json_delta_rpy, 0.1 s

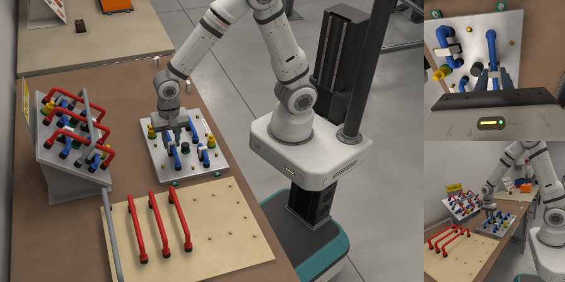R 459 -152 57, 0 0 -100, 94 -35 0, 27. Base. Camera 1025 783 978, -47 -60 -64, -79 62 0

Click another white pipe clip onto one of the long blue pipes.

{"arm": {"position": {"x": 0.1, "y": 0.1, "z": -3.4}, "grip": 0.01}}
